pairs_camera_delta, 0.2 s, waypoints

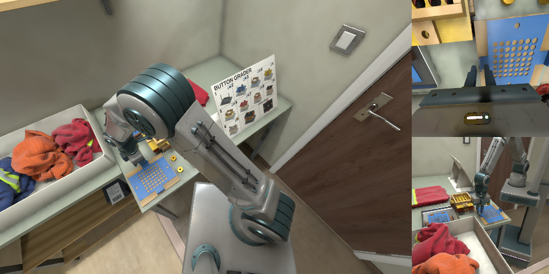R -300 111 709, -1 54 84, 61 67 -42, 17. Base. Head 6 57. Camera 703, 0 -54 -84

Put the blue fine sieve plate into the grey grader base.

position x=+0 y=+1 z=+2 grip=+3 | base forward=+0 left=+0 turn_left=+0.0
